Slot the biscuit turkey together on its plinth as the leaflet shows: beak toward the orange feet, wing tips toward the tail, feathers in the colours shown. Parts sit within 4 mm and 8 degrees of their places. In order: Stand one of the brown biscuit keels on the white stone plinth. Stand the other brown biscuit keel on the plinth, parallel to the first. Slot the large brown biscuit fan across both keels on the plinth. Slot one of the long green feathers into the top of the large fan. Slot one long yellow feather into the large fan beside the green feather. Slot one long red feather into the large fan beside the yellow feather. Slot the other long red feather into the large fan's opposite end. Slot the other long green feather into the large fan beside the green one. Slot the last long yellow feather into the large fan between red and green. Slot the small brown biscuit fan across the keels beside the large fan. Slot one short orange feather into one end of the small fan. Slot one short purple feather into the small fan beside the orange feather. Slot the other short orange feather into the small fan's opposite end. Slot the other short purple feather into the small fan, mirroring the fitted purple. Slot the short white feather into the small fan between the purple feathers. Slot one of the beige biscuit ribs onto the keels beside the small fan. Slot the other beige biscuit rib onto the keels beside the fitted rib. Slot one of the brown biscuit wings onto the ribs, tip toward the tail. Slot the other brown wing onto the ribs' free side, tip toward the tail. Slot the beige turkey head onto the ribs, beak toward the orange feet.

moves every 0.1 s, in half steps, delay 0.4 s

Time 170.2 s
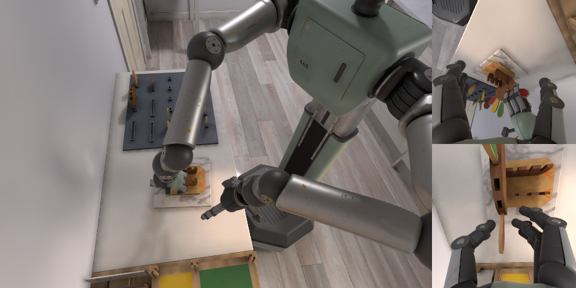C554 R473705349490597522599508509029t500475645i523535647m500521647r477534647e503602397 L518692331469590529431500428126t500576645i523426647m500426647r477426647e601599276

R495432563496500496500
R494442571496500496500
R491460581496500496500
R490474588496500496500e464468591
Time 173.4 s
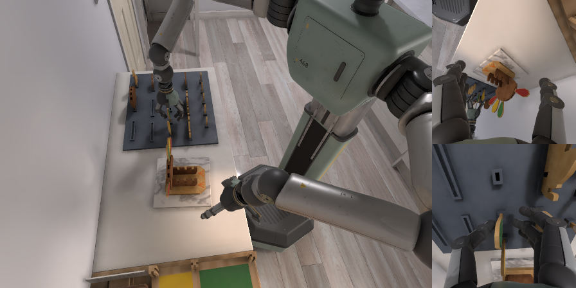C554 R462723446502600497599498512029t500475645i523535647m500521647r477534647e490605500 L517692332469591529431500428126t500576645i523426647m500426647r477426647e600599276

R504496496
R503496494
hold
hold
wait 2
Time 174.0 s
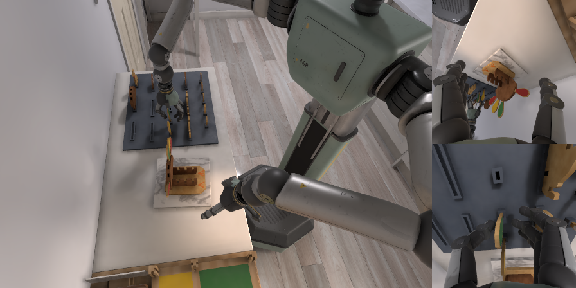C554 R462722445502600497599499512029t500475645i523535647m500521647r477534647e490605500 L517692332469591529431500428126t500576645i523426647m500426647r477426647e600599276

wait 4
R501496506
R499496510
R499498508
hold
R502498500
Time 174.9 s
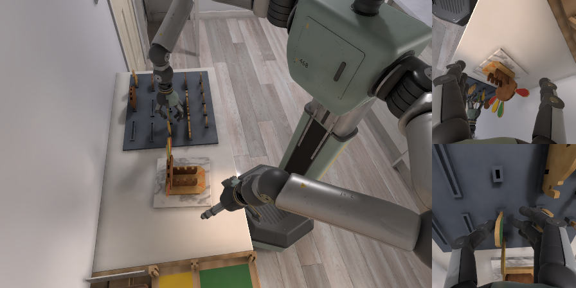C554 R462722445502600497599499512029t500475645i523535647m500521647r477534647e490605500 L517692332469591529431500428126t500576645i523426647m500426647r477426647e600599276

hold
Rt500508500m500496500
Rt500507501m500491498
Rt500508500m500491497
Rt500507500m500491497
Rm500493498
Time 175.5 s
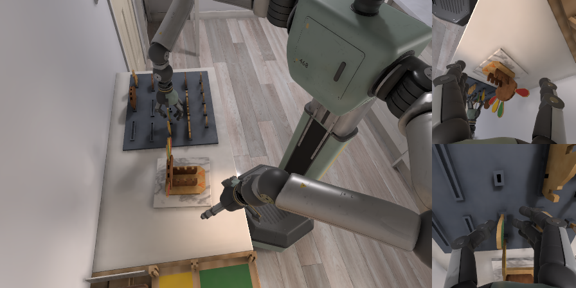C554 R462722447502600497599499512029t500475645i523535647m500521647r477534647e490605501 L517692332469591529431500428126t500576645i523426647m500426647r477426647e600599276

Rm500493498
Rm500494498
Rm500494498
Rt500502499m500493498
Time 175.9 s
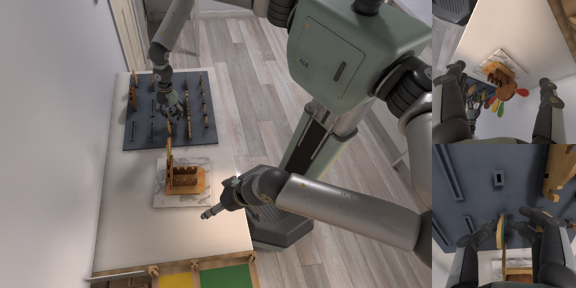C554 R462722447502600497599499512011t500483645i523535647m500512644r477534647e490605501 L517692332469591529431500428126t500576645i523426647m500426647r477426647e600599276

Rt500504498m500493497
Rt500505498m500493497
Rt500507498m500492496
Rt500508497
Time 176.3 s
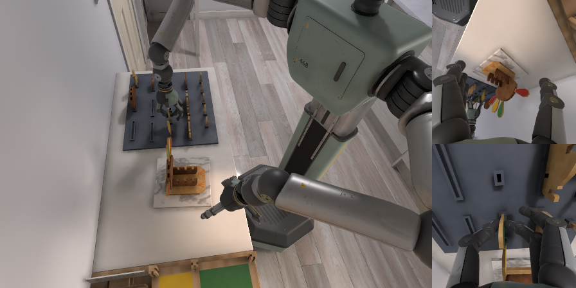C554 R461722446502600497599499512003t500486645i523535647m500506643r477534647e490605500 L517692332469591529431500428126t500576645i523426647m500426647r477426647e600599276

R502494500t500509497
R502478500
R502458500
R502434498
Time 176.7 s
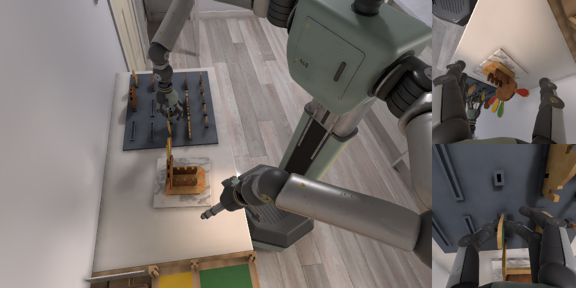C554 R461722446502600497599499512002t500486645i523535647m500505643r477534647e490605500 L517692332469591529431500428126t500576645i523426647m500426647r477426647e600599276

R501414494
R503410490
R502414484
R504426465502500500500e488468479
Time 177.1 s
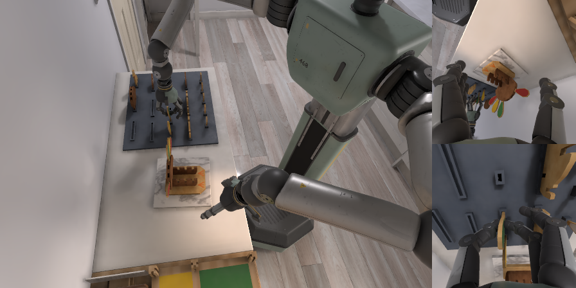C554 R461718446502600497599499512001t500487645i523535647m500506643r477534647e491604502 L517692332469591529431500428126t500576645i523426647m500426647r477426647e600599276

R506438445502500502500
R510450428504500502500
R514458422504502502500
R513460420502502504500e472474429
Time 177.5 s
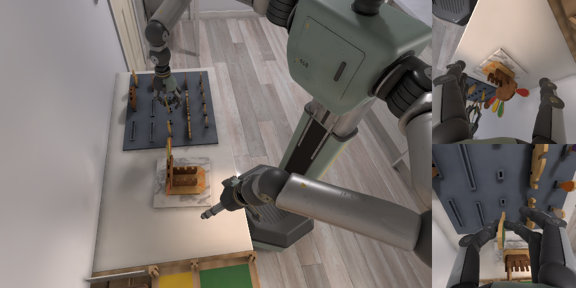C554 R461700444501600496599499512001t500487645i523535647m500506643r477534647e493599506 L518692332469591529431500428126t500576645i523426647m500426647r477426647e600599276

R513460420502500504500e475458422
R511458420504500504500
R511456418502500504500e482452411
R514460422504502504500e488450411
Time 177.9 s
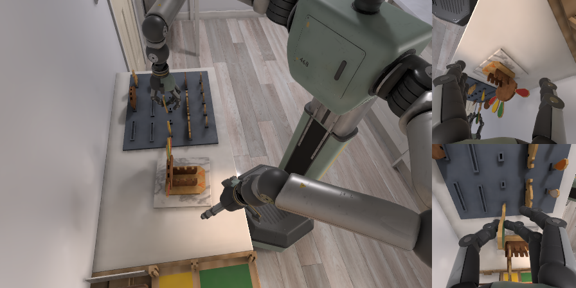C554 R462688430500600498599500512001t500487645i523535647m500506643r477534647e488593496 L517692332469591529431500428126t500576645i523426647m500426647r477426647e600599276

R511458420505502506500
R513460420505500508500e502452405
R515460420505500508500
R513460420505502508500e514462404
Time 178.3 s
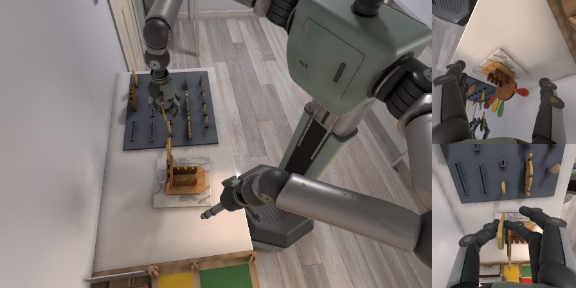C554 R464680413497600501599502511001t500487645i523535647m500506643r477534647e483584479 L518692332469591529431500428126t500576645i523426647m500426647r477426647e601599276

R515468418505502508500e521460397
R515480416505502508500
R517492414507502509500e526490388
R515508418507502509500
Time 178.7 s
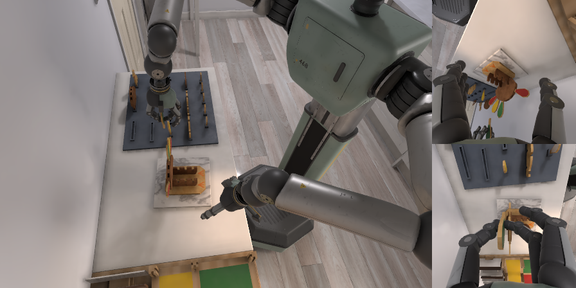C554 R466671395492600505599507511001t500487645i523535647m500506643r477534647e483573460 L517692332469591529431500428126t500576645i523426647m500426647r477426647e600599276

R516518422507502509500
R514542444505502508500
R512560464503500508500
R509564487502500504500
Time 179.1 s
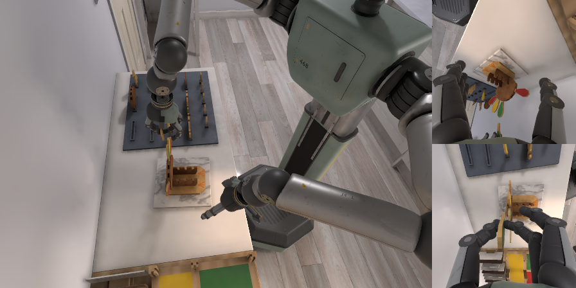C554 R469667377487599510599512509001t500487645i523535647m500506643r477534647e488568437 L518692331469591529431500428126t500576645i523426647m500426647r477426647e600599276

R506558499500500502500
R502544504
R501532506
R501514506
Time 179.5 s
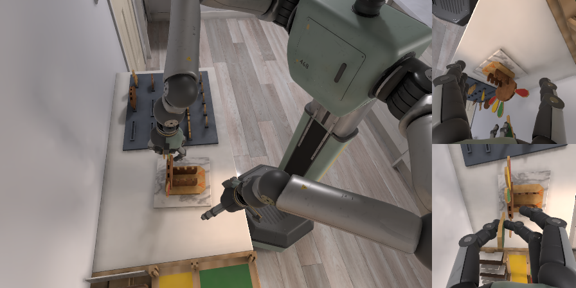C554 R471676363482597515598517509001t500487645i523535647m500506643r477534647e492574419 L518692331469590529431500428126t500576645i523426647m500426647r477426647e600599276

R500504504
hold
hold
R502498504
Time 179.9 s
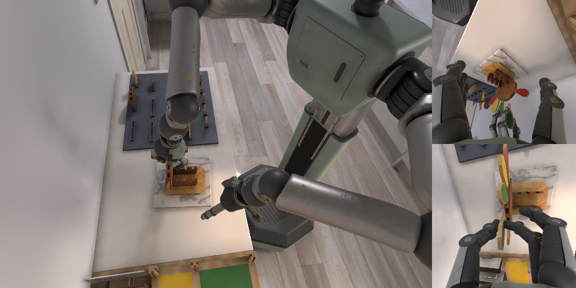C554 R472686363481597515598518509001t500487645i523535647m500506643r477534647e492580416 L518692331469590529431500428126t500576645i523426647m500426647r477426647e601599276

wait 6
R500498504502500498500
R498498502501502492500
R498498502500504486500
R498500504500504484500
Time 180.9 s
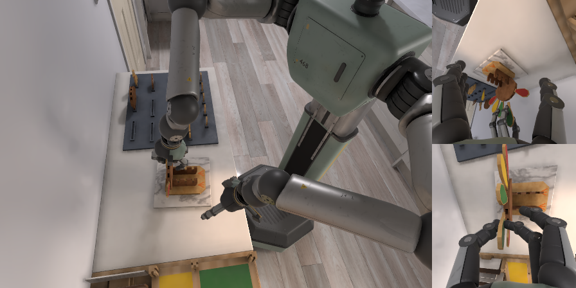C554 R472687363481597515598518509001t500487645i523535647m500506643r477534647e491581417 L518692331469590529431500428126t500576645i523426647m500426647r477426647e601599276

R498500504500502486500
R500502504
R502504504
R503506506
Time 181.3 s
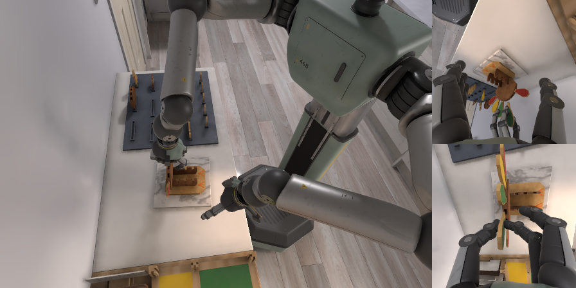C554 R472687363488598516599511507001t500487645i523535647m500506643r477534647e491582417 L518692331469590529431500428126t500576645i523426647m500426647r477426647e601599276

hold
R500502504
R500502504
R500504504
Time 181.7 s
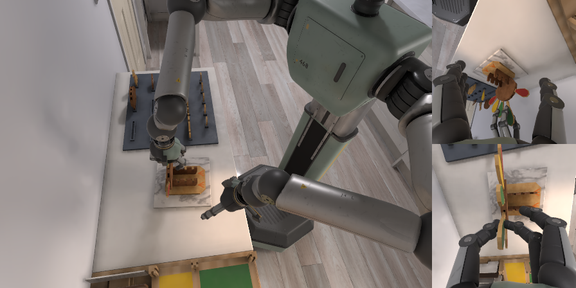C554 R472688363493598517600506507001t500487645i523535647m500506643r477534647e491583417 L518692331469590529431500428126t500576645i523426647m500426647r477426647e601599276

R498504504
R500506504
R503506506
R503508506
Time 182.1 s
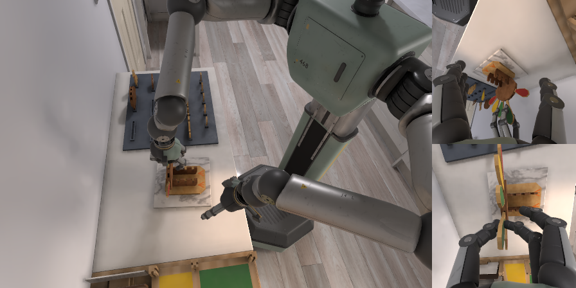C554 R472689364493598517600506507001t500487645i523535647m500506643r477534647e490584417 L518692331469590529431500428126t500576645i523426647m500426647r477426647e601599276

R501510506e503504494
R501510506
R502510504
R503510506
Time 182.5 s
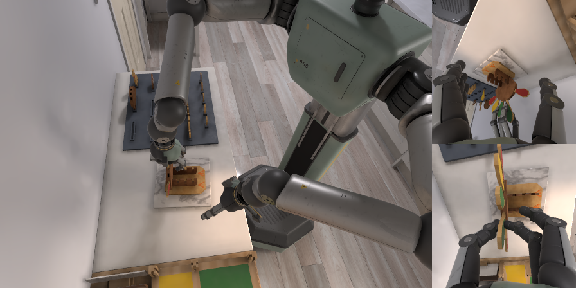C554 R471690364493598516600506507001t500487645i523535647m500506643r477534647e490585417 L518692331469590529431500428126t500576645i523426647m500426647r477426647e601599276

R501510506
R501506506
R500504504
R502502504
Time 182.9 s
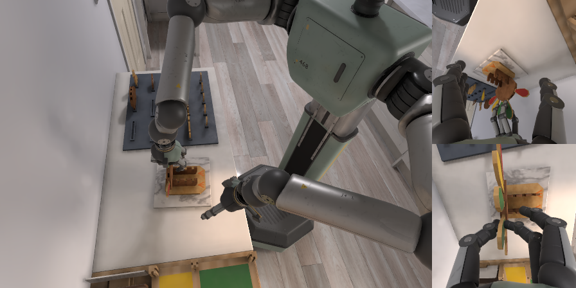C554 R472693365493598517600506507001t500487645i523535647m500506643r477534647e490585417 L518692331469590529431500428126t500576645i523426647m500426647r477426647e601599276

R502502504
hold
hold
hold
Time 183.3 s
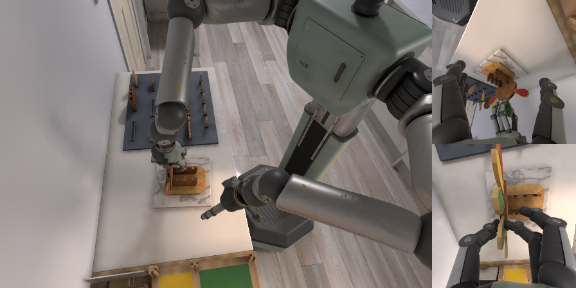C554 R471694365493598516600506507001t500487645i523535647m500506643r477534647e490586417 L518692331469590529431500428126t500576645i523426647m500426647r477426647e601599276

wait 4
Rt500493500m500506502
Rt500495498m500504500
Rt500495498
Rt500493499m500505500
Rt500492501m500507502
Rm500509503
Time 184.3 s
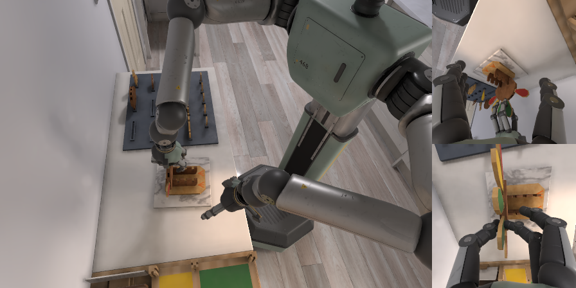C554 R472694365493598516600506507002t500486645i523535647m500506643r477534647e490586417 L518692331469590529431500428126t500576645i523426647m500426647r477426647e601599276

Rm500509502
Rm500506502
hold
hold
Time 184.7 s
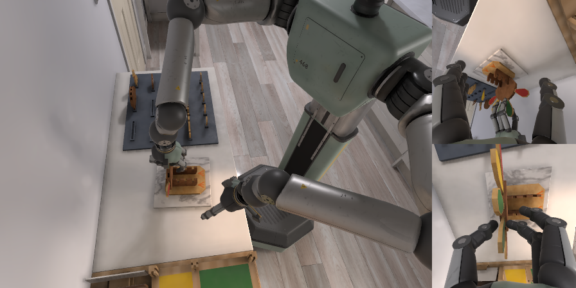C554 R472695365493598517600506507016t500479644i523535647m500512643r477534647e490587417 L518692331469590529431500428126t500576645i523426647m500426647r477426647e601599276

hold
hold
R500500504
R501500506
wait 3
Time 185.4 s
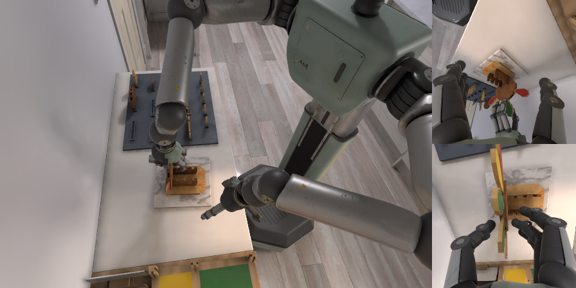C554 R472695365493598517600506507028t500476645i523535647m500521647r477534647e490587417 L518692331469590529431500428126t500576645i523426647m500426647r477426647e601599276

R502478500
R500456500
R501436506
R502428516498500500500
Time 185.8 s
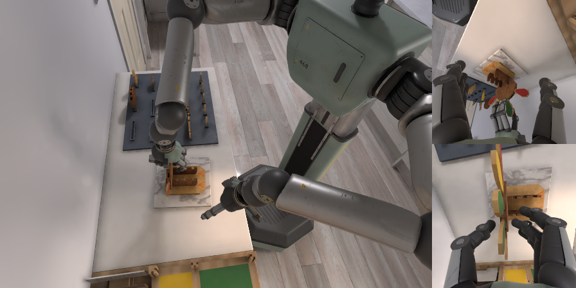C554 R471695366493598516600506507028t500476645i523535647m500521647r477534647e490587417 L518692331469590529431500428126t500576645i523426647m500426647r477426647e601599276

R496436541492500497500
R491456567485498496500
R485480584481498494500e467482624
R484498590479498494500
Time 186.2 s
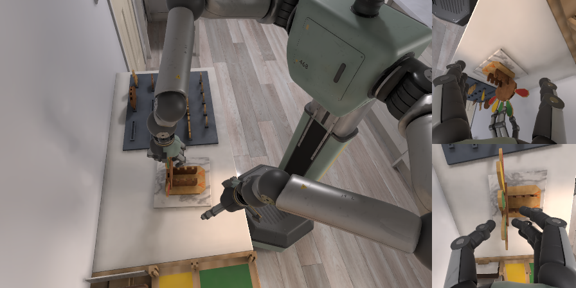C554 R471685366493598516600506507028t500475645i523535647m500521647r477534647e490582419 L518692331469590529431500428126t500576645i523426647m500426647r477426647e601599276

R488514590479498494500
R490526588479496494500
R490534588479496494500
R491536587477498494500
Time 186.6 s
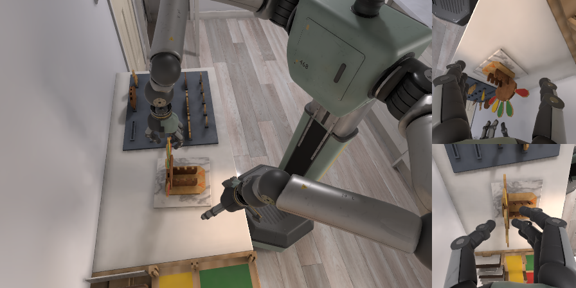C554 R469677380495600505600504507028t500475645i523535647m500521647r477534647e485574440 L518692331469590529431500428126t500576645i523426647m500426647r477426647e601599276

R491540587477498494500e516558631
R489542586479498496500
R491546585479498496500e536564611
R495550583479496494500
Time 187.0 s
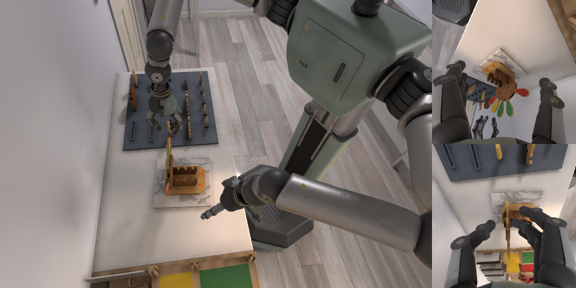C554 R467683398499599489600502509028t500475645i523535647m500521647r477534647e482579469 L518692331469590529431500428126t500576645i523426647m500426647r477426647e601599276

R496554577481496494500
R495558567484498498500
R496570551490500499500e519540530
R496578533
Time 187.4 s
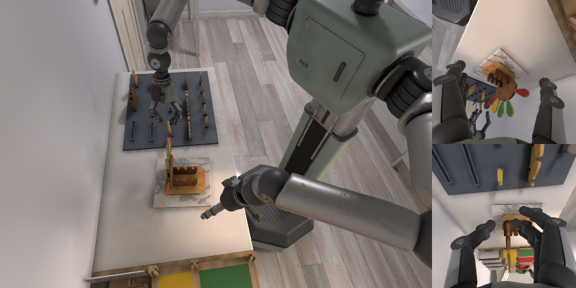C554 R465693417503596473599500511028t500475645i523535647m500521647r477534647e488592496 L518692332469591529431500428126t500576645i523426647m500426647r477426647e600599276

R499576512
R502562498
R504546496
R504530498
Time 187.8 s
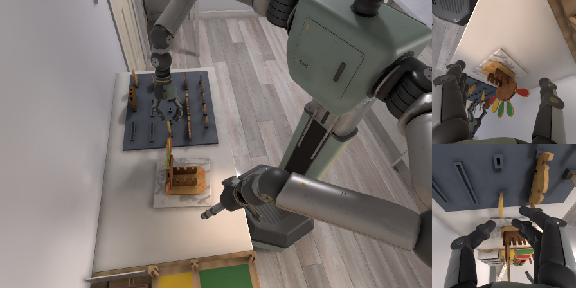C554 R464708430506593464599499513028t500475645i523535647m500521647r477534647e496601510 L518692332469591529431500428126t500576645i523426647m500426647r477426647e601600276

R506516499
hold
hold
hold
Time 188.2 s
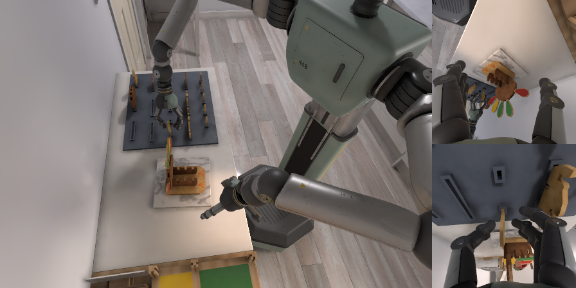C554 R463721430506593464599499513028t500475645i523535647m500521647r477534647e494606506 L517692332469591529431500428126t500576645i523426647m500426647r477426647e601600276

hold
hold
R502496498
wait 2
R504498498
hold
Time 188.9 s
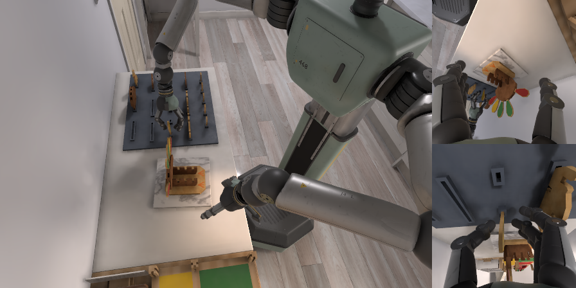C554 R464722430505593464599499512028t500475645i523535647m500521647r477534647e493607505 L517692332469591529431500428126t500576645i523426647m500426647r477426647e601600276

hold
hold
hold
hold
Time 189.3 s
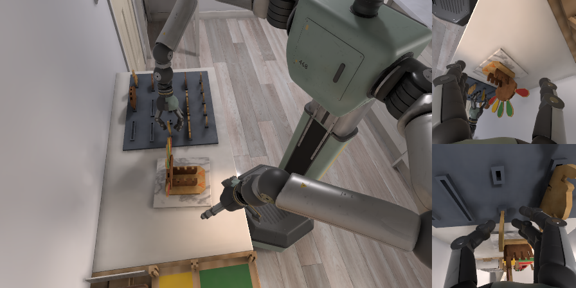C554 R464722429506593464599499512028t500475645i523535647m500521647r477534647e493607505 L517692332469591529431500428126t500576645i523426647m500426647r477426647e601600276

hold
hold
R502502496
R501504492
R501502492
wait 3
Rt500506501m500494499
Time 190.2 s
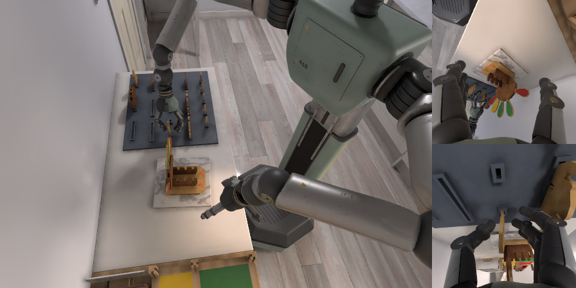C554 R463723428506593464599499512028t500475645i523535647m500521647r477534647e492607504 L517692332469591529431500428126t500576645i523426647m500426647r477426647e601600276

Rm500491497
Rt500507501
Rt500508500m500492498
Rm500494499
Rm500494498
Rm500494498
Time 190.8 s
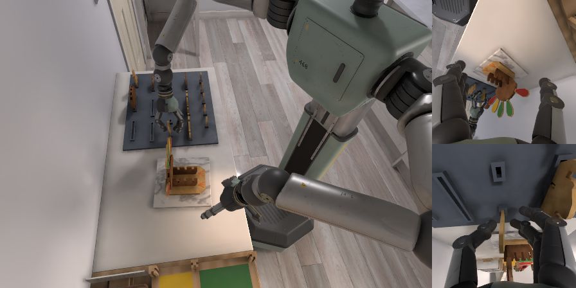C554 R463723428505593464599499512020t500479645i523535647m500517646r477534647e492607503 L517692332469591529431500428126t500576645i523426647m500426647r477426647e601600276

Rm500494498
Rt500502499
Rt500503499m500494499
Rt500505498m500494498
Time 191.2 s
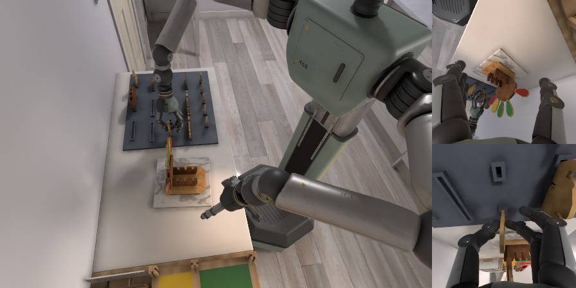C554 R463723428505593464599499512005t500486645i523535647m500509643r477534647e492607503 L517692332469591529431500428126t500576645i523426647m500426647r477426647e601600276

Rt500506498m500493498
R502494500t500507497m500492496
R502478500
R502458500
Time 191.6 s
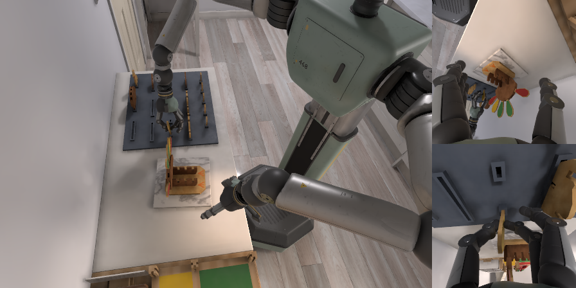C554 R463723428505593464599499512002t500486645i523535647m500506643r477534647e492607503 L517692332469591529431500428126t500576645i523426647m500426647r477426647e601600276

R502438496
R503422490502500502500
R504414485504500502500e503470506
R506416479504500502500
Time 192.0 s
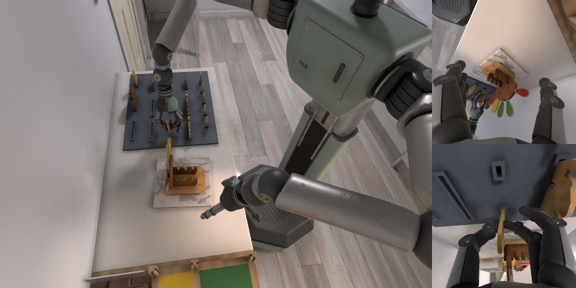C554 R463721428506593464599499512001t500486645i523535647m500505643r477534647e493607504 L517692332469591529431500428126t500576645i523426647m500426647r477426647e601600276

R505422469506500501500
R508428459510500501500
R508430447510502503500
R509434439513502505500e467462439
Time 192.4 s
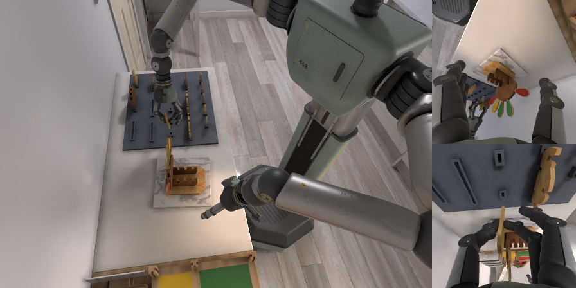C554 R464705426505593465599500512001t500486645i523535647m500505643r477534647e495602508 L518692332469591529431500428126t500576645i523426647m500426647r477426647e600599276

R513438434512500503500
R513440432512500503500
R514444428515502504500
R516452426517502506500
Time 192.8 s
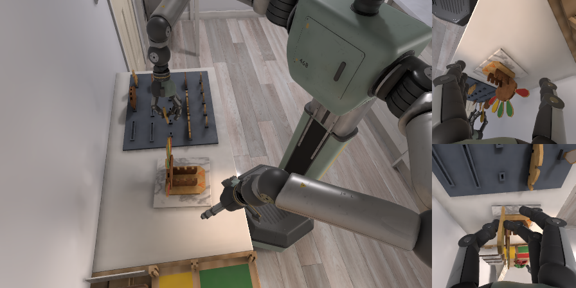C554 R464690418503595470599501512001t500486645i523535647m500505643r477534647e492596503 L517692332469591529431500428126t500576645i523426647m500426647r477426647e600599276

R519454419517502506500e479454382
R519460419519502506500e490444374
R519466419519502508500e501442367
R517474420519502508500e513444366
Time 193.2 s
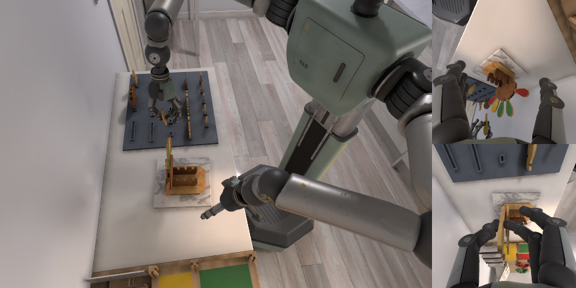C554 R466677403500598480599502511001t500486645i523535647m500505643r477534647e485588487 L517692332469591529431500428126t500576645i523426647m500426647r477426647e601600276

R517486418517502506500e523458363
R515494414515502506500
R513500414515502506500e539488365
R511502414515502504500e553490361
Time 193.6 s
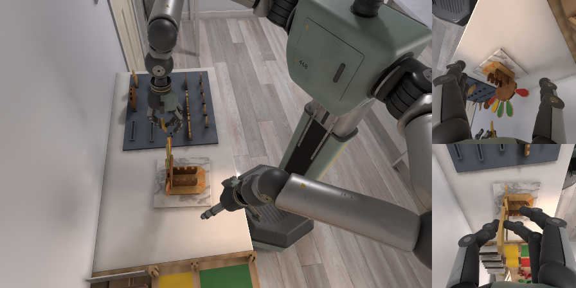C554 R469669386495600493599506510001t500486645i523535647m500505643r477534647e482576461 L517692332469591529431500428126t500576645i523426647m500426647r477426647e601600276

R509508417515502506500
R509520419515502506500
R508538429515502506500
R506552441515500506500
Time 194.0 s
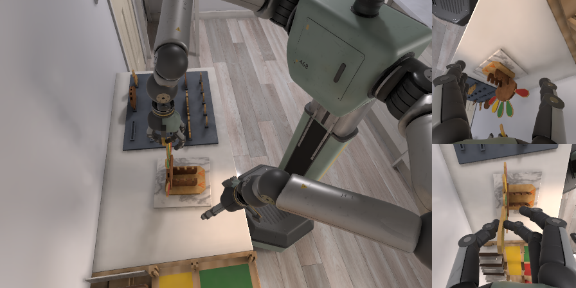C554 R472667367491599506599509509001t500486645i523535647m500505643r477534647e488570432 L518692331469591529431500428126t500576645i523426647m500426647r477426647e601599276

R501562470511500505500
R496566496504500504500
R492562519
R493552531
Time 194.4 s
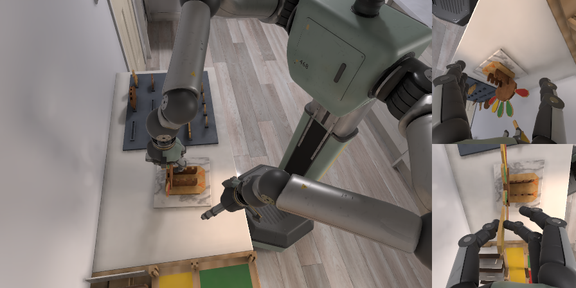C554 R473672350487598518599511509001t500486645i523535647m500505643r477534647e501575404 L518692331469590529431500428126t500576645i523426647m500426647r477426647e601599276

R497538528
R500526520
R503512512
R503502506
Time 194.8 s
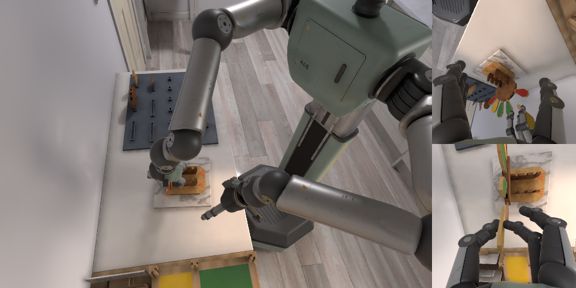C554 R472686346485596524599513509001t500487645i523535647m500505643r477534647e507587395 L518692331469590529431500428126t500576645i523426647m500426647r477426647e600599276

hold
hold
hold
hold
